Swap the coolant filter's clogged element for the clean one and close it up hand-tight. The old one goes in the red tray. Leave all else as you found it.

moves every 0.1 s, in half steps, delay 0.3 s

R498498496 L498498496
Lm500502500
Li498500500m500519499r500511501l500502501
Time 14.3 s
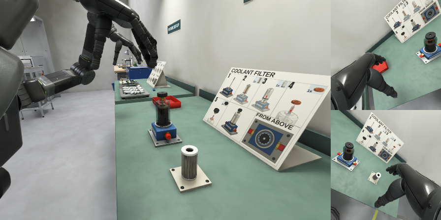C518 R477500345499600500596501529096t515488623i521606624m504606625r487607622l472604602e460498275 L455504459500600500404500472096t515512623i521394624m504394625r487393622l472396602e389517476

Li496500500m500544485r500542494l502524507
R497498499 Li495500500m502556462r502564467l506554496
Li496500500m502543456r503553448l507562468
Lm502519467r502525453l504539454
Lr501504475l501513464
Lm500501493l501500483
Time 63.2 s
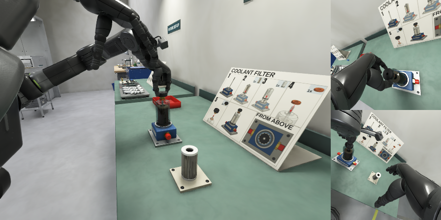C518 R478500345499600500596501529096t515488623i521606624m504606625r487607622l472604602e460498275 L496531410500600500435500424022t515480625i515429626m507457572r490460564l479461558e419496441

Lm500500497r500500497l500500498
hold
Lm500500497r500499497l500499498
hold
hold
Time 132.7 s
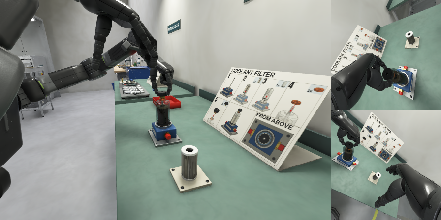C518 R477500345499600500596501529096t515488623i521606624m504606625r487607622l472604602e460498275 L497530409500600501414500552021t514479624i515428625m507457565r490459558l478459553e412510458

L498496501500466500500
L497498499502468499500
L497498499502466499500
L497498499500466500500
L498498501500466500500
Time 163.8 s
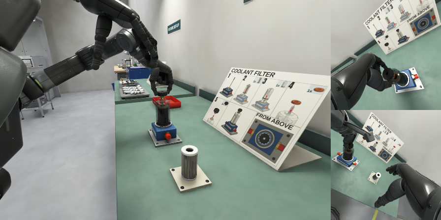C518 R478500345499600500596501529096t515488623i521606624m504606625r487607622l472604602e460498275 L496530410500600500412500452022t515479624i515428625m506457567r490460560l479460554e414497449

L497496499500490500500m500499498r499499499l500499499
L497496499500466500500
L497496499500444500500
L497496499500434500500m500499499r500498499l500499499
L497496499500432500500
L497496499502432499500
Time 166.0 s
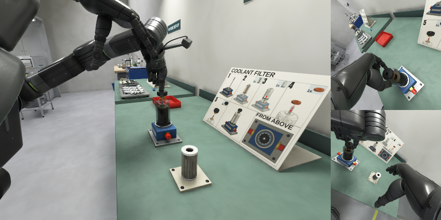C518 R477500345499600500596501529096t515488623i521606624m504606625r487607622l472604602e460498275 L496530410500600501498501400023t515479624i516428625m506455562r490457556l478458551e427495422

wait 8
L497496499t501489498
hold
L496498500
hold
hold
hold
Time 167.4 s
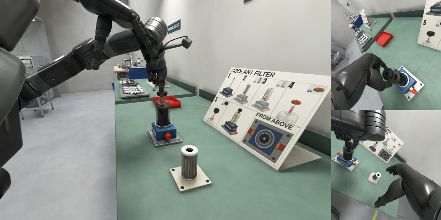C518 R478500345499600500596501529096t515488623i521606624m504606625r487607622l472604602e460498275 L496530410500600501498501400023t515479624i515428625m506455562r490457556l478458551e426494421

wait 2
Lt500495499i500506499
Lt499500500i500501500
Lt500501500i500499500
Lt500502500i500498500
Lt500502500i500498500
Lt500503500i500498500
Lt500504500i500496500m500501504r500501504l500501503
Lm500502507
Lm500501509r500502507l501502506
Lm500501507r500500504l500501503
Lm500500505r500499503l500500503
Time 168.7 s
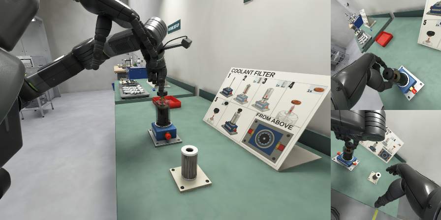C518 R478500345499600500596501529096t515488623i521606624m504606625r487607622l472604602e460498275 L495530410500600501498501400029t515483624i515424626m506455563r490457556l478458551e426493421

Lr500500502l500500502
Lm500499502
hold
Lr500501501l501500501
Lr500501501
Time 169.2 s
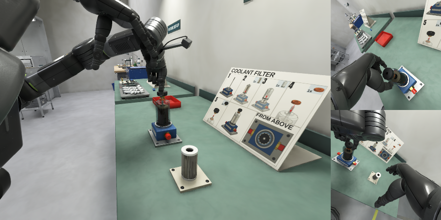C518 R478500345499600500596501529096t515488623i521606624m504606625r487607622l472604602e460498275 L495530410500600501498501400031t515485624i515422626m506457574r490459564l478460558e426493421

Lr500501501
Lr500500501l500501501
L496496502r500500501e497492495
Le495488494
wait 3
L498498501500504500500
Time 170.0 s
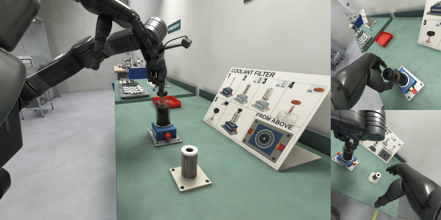C518 R478500345499600500596501529096t515488623i521606624m504606625r487607622l472604602e460498275 L495530410500600501498501400031t515485624i515422626m506456574r490460566l478461560e425492421

L498498501500522500500
L498498501500542500500
L496498502500552500500
L497498504500558500500
L497496504498562501500
L498496501498566501500
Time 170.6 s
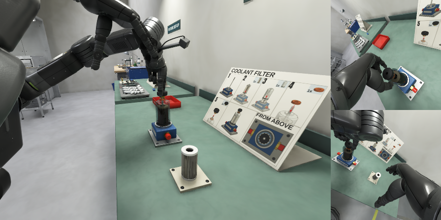C518 R478500345499600500596501529096t515488623i521606624m504606625r487607622l472604602e460498275 L496530410500600501484501401031t515485624i515422626m506456574r490460566l478461560e424491425

L498498501499566498500
L498498501500566500500
L496498502500566500500
L498498501498566501500
L498498501498568501500
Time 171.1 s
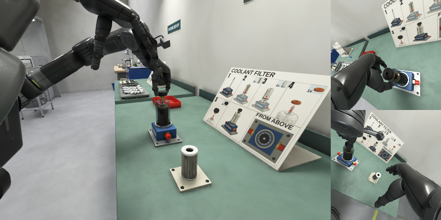C518 R478500345499600500596501529096t515488623i521606624m504606625r487607622l472604602e460498275 L496530410500600501435501424031t515485624i515422626m506456574r490460566l478461560e417491439

L498498501498568501500
L497498499500568500500
L497498499500566500500
L497498499500566500500
L498498501498566501500
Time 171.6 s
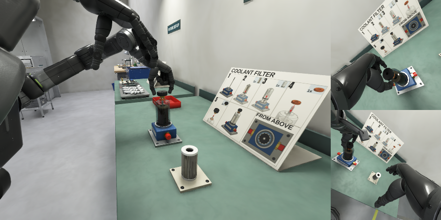C518 R478500345499600500596501529096t515488623i521606624m504606625r487607622l472604602e460498275 L497530410500600500404500472031t515485624i515422626m506456574r490460566l478461560e412497452

L500498500498566501500
L500498500500568500500
L497498499499556498500
L497498499499530498500
L497498499500510500500
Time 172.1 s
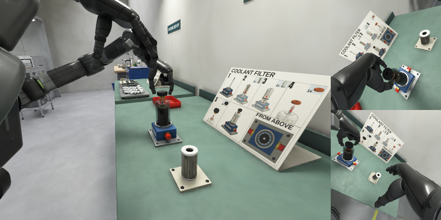C518 R477500345499600500596501529096t515488623i521606624m504606625r487607622l472604602e460498275 L497530410499600500404499529031t515485624i515422626m506456574r490460566l478461560e411505458

hold
hold
hold
hold
hold
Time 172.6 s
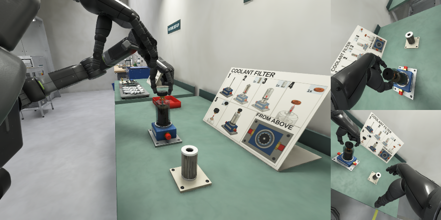C518 R477500345499600500596501529096t515488623i521606624m504606625r487607622l472604602e460498275 L497530410500600500415500552031t515485624i515422626m506456574r490460566l478461560e412509457

Lt500495500i499505500
hold
Lt500495500i500505500
Lt500496500i500506500
Li500506500
Lt501500500i500503499
L496498500t501495499i501506498m500500499r500500499l500500499
Lt501491498i502511497m500500497r500500497l501500497
Lt501489498i502512498
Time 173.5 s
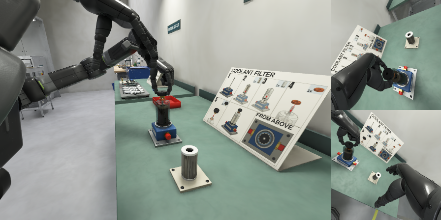C518 R478500345499600500596501529096t515488623i521606624m504606625r487607622l472604602e460498275 L497530409500600500415499552024t515481624i515427626m506456574r490460566l478461560e412509457

Lm500500497r500500497l501499497
L497496499i501512498m500500497r500500497l501499497
Lm500500497
Lm500500497r500500497l500500498
Lm500500497r500500497l500500498
hold
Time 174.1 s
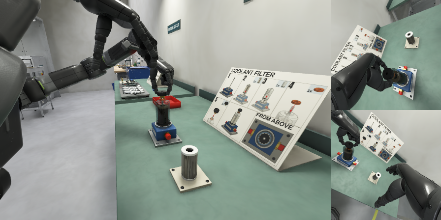C518 R478500345499600500596501529096t515488623i521606624m504606625r487607622l472604602e460498275 L497530410500600500415499552022t515479624i515428625m506456570r490460562l479460556e412509458

Lm500500497r500499498l500499498
hold
Lm500500497r499499498
hold
Lm500499498r499499499l500499499
hold
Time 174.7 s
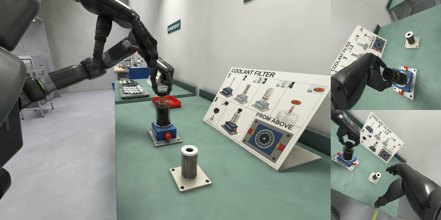C518 R478500345499600500596501529096t515488623i521606624m504606625r487607622l472604602e460498275 L497530410500600500415499552022t515479624i515428625m507456565r490459558l479459552e412509457

hold
L497496499500486500500r500498499
L497498499500456500500
L496496500500432500500
L496496500501422497500
L497498499501420497500
L497496499502420499500
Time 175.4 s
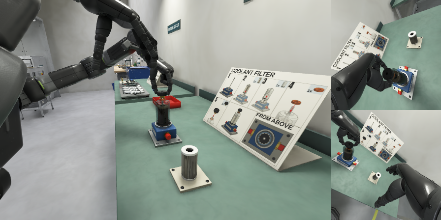C518 R478500345499600500596501529096t515488623i521606624m504606625r487607622l472604602e460498275 L497530410499600500409499541023t515479624i515428625m506455563r490457556l478458551e411508458

L499496498500418500500
L499496498500418500500
L497496499500418500500
L497496499502418499500
L499496498502420499500
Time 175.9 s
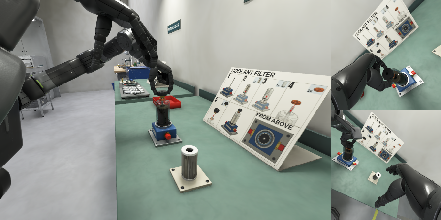C518 R477500345499600500596501529096t515488623i521606624m504606625r487607622l472604602e460498275 L497530410500600500403500474023t515479624i515428625m506455563r490457556l478458551e413500453

L499496498502420499500
L497496499500424500500
L497498499500434500500
L497498499500444500500
L497498499500448500500
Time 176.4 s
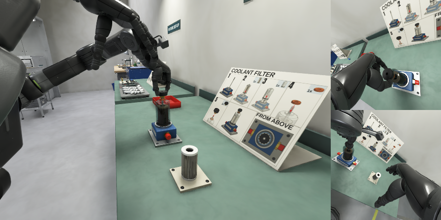C518 R478500345499600500596501529096t515488623i521606624m504606625r487607622l472604602e460498275 L496530410501600500442501418023t514480624i515428625m506455563r490457556l478458551e420496438

L497498499500450500500
L497496499500462500500
Lt503490499
L497498499500496500500
hold
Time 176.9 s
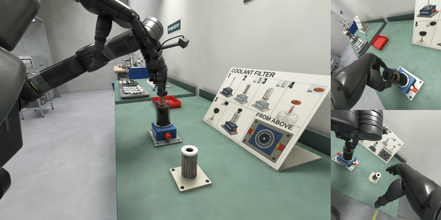C518 R478500345499600500596501529096t515488623i521606624m504606625r487607622l472604602e460498275 L496530410500600501490501401023t514479624i515428625m506455563r490457556l478458551e427496424

hold
L498498501
hold
L498496501
Le496490493
hold
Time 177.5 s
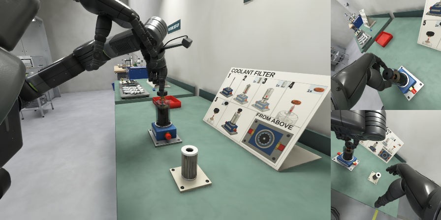C518 R478500345499600500596501529096t515488623i521606624m504606625r487607622l472604602e460498275 L496530410500600501497501400023t514479624i515428625m506455563r490457556l478458551e427495421

L497494499
L498498501
hold
hold
hold
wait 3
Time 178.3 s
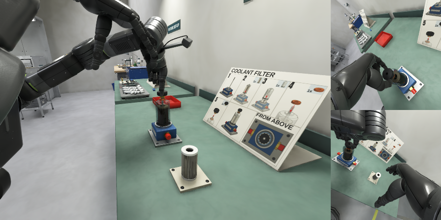C518 R478500345499600500596501529096t515488623i521606624m504606625r487607622l472604602e460498275 L496530410500600501497501400023t514479624i515428625m506455563r490457556l478458551e426494421

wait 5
L496498500
hold
hold
hold
hold
Lt501495499i501506499
Lt499500500i500501500
Lt500501500i500499500
Lt500502500i500498500
Lt500502500i500498500
Lt500503500i500498500
Lt500504500i500496500m500501504r500502504l500501503
Lm500501506r500501503
Lm500500507r500502507l501502506
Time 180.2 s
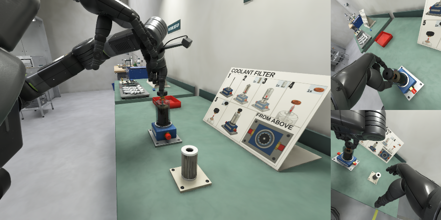C518 R478500345499600500596501529096t515488623i521606624m504606625r487607622l472604602e460498275 L496530410500600501497501400027t515482624i515425626m506455563r490457556l478458551e426494421

Lm500500506r500500504
Lm500500505r500500504l500500503
Lm500501504r500500502l500500502
Lr500500502l500500502
hold
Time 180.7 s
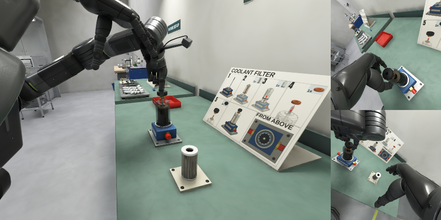C518 R478500345499600500596501529096t515488623i521606624m504606625r487607622l472604602e460498275 L496530410500600501497501400031t514485624i515422626m506456571r490459562l479460557e426494421

Lr500500502
Lr500501501
L496498502500504500500r500501501
L496498502500522500500
L498498501500542500500
L497498504500552500500
L497496504500556500500
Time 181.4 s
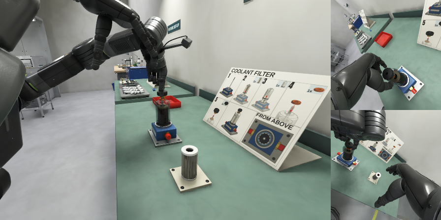C518 R478500345499600500596501529096t515488623i521606624m504606625r487607622l472604602e460498275 L496530410500600501495501400031t514485624i515421626m506457574r490459566l478460559e426493421

L496496502498562501500
L498496501498566501500
L498498501498568501500
L496498502499566498500
L496498500499566498500
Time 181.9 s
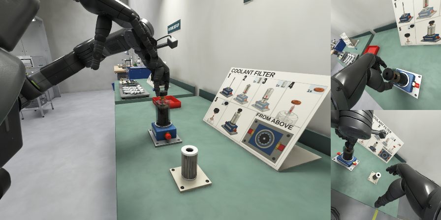C518 R478500345499600500596501529096t515488623i521606624m504606625r487607622l472604602e460498275 L496530410500600501449501414031t514485624i515421626m506457574r490460566l478460559e421492434

L496498500500554500500
L498498501500532500500
hold
hold
L499498498
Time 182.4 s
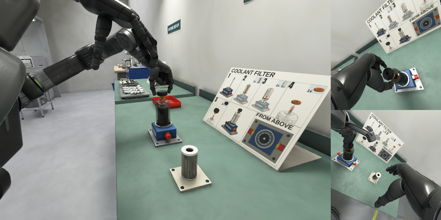C518 R477500345499600500596501529096t515488623i521606624m504606625r487607622l472604602e460499275 L496530410500600501413500451031t514485624i515421626m506457574r490460566l478460559e415496448

hold
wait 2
L497498499t501495500i500505500
hold
Li500505500
Lt500496500i500506500
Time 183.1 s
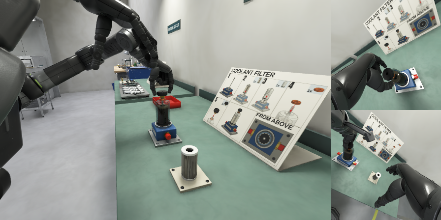C518 R478500345499600500596501529096t515488623i521606624m504606625r487607622l472604602e460498275 L497530410500600501412500453031t514485624i515421626m506457574r490460566l478460559e414497448

Lt500496500i500506500
Lt499500500i500502500
Lt500496499i500506498
Lt501491498i501510497m500500497r500500497l501500498
Lt501489498i501512497
Lm500500497r500500497l501500497
Lt501489498i502512498m500500497r500500497
Lm500500497l500500498
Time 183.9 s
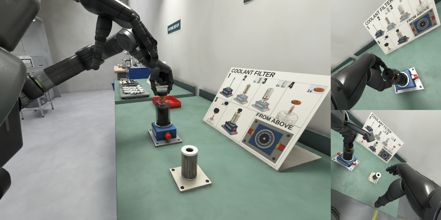C518 R478500345499600500596501529096t515488623i521606624m504606625r487607622l472604602e460498275 L497530410500600501412500453022t515480624i515428625m507457572r490460564l479460558e414497448

Lm500500497r500500497l500500498
Lm500500497r500500497l500500498
hold
Lm500500497r500499497l500499498
hold
hold
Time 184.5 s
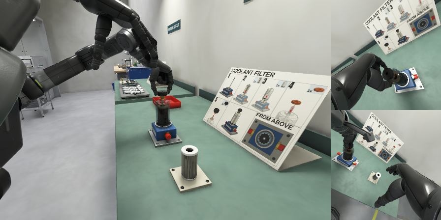C518 R478500345499600500596501529096t515488623i521606624m504606625r487607622l472604602e460498275 L497530410500600501412500453022t515479624i516428625m507457567r490460560l479460554e414497448

L497496499500488500500m500499498r500499499l500499498
L497496499500464500500
L497496499500442500500
L497496499500434500500m500499499r499499499
L497496499500434500500
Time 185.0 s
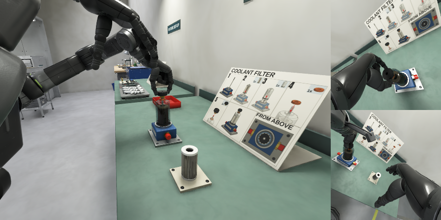C518 R478500345499600500596501529096t515488623i521606624m504606625r487607622l472604602e460498275 L496530410500600500415500448022t515479624i516428625m507456564r490459557l478459552e415496448

L497498499500432500500
L497498499502434499500
L497500499502440499500
L497500499500446500500
L497500499500446500500
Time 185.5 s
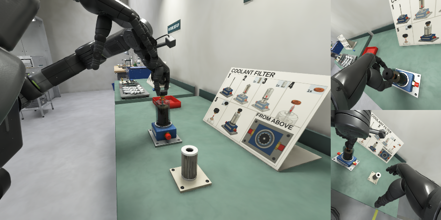C518 R478500345499600500596501529096t515488623i521606624m504606625r487607622l472604602e460498275 L496530410500600500456500410023t515479624i516428625m507455562r490458556l478458551e421494436

L498498501500460500500
hold
hold
hold
L496498502500500500500
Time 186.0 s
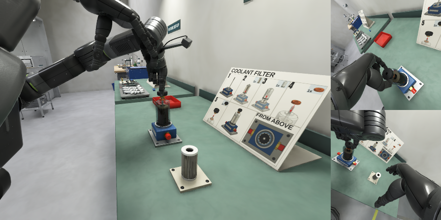C518 R478500345499600500596501529096t515488623i521606624m504606625r487607622l472604602e460498275 L496530410500600500497500400023t515479624i516428625m507455562r490458556l478458551e427496422

hold
hold
L498496501e496490493
hold
L496494500
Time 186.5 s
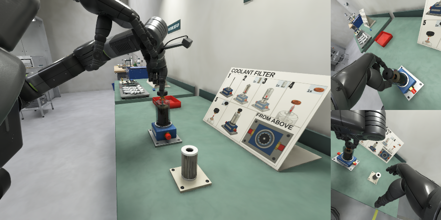C518 R478500345499600500596501529096t515488623i521606624m504606625r487607622l472604602e460498275 L496530410500600500498501400023t515479624i516428625m507455562r490458556l478458551e427495421

L496496500
L498494501e496494496
L498494501e498492492
Le496488491
L496494502
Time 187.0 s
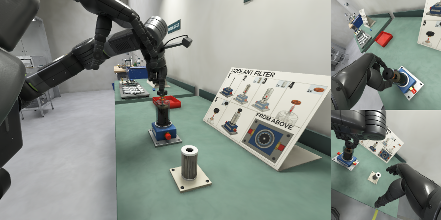C518 R478500345499600500596501529096t515488623i521606624m504606625r487607622l472604602e460498275 L496530410500600500498500400023t515479624i516428625m507455562r490458556l478458551e426493421

hold
L497496504
hold
hold
hold
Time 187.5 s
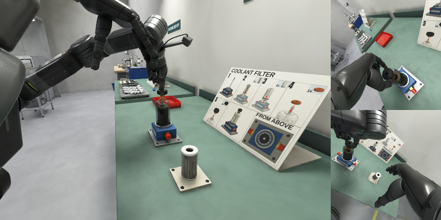C518 R478500345499600500596501529096t515488623i521606624m504606625r487607622l472604602e460499275 L496529410500600500497500400023t515479624i516428625m507455562r490458556l478458551e425491420

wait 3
L496496502t501487498i501514497r500499500
L498492501
L497488499
L497486499t501486497
L496486500
